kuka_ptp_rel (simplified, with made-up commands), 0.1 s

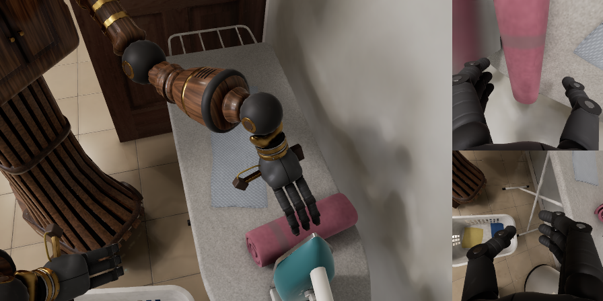R joints 20 25 98 69 -108 -19, 530 -231 953, 1 64 -77, 77 48 41, 35, tips 0 -28 145, 23 26 147, 0 26 147, -23 26 147. L joints 55 -15 53 -9 -83 -27, 797 67 991, 42 -7 -90, -72 58 -38, 113, tips 0 66 145, 23 -65 147, 0 -65 147, -23 -65 147. Torso joints 785. Camera 885 -338 1719, -31 50 -81, 85 53 0

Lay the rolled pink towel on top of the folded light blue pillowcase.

R: GRIP(35.6)
L: PTP_REL {A1 1.25, A2 0.25, A3 -4.00, A4 0.28, A5 2.63, A6 0.73}
L: GRIP(113.3)
L: SET_index({index_x 0.0, index_y 1.4, index_z 0.1})
L: SET_ring({ring_x 0.0, ring_y 1.3, ring_z 0.1})
